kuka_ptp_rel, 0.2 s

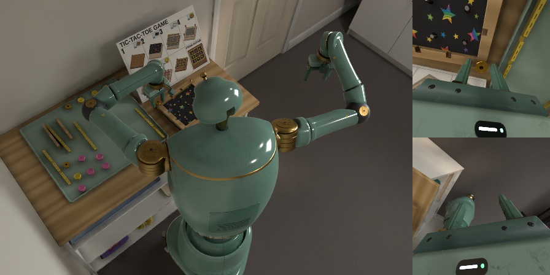R joints 82 88 -39 103 -153 158 -43, 405 -509 203, 0 0 -100, -17 -99 0, 75. L joints 101 41 -85 107 125 -114 -47, 513 169 62, 0 0 -100, -49 87 0, 42. Torso joints 194. Base. Camera -499 257 1386, 50 -17 -85, -23 -97 5

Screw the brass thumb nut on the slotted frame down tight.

L: PTP_REL {A1 1.86, A2 0.02, A3 -2.34, A4 -0.05, A5 -0.13, A6 2.10, A7 12.03}
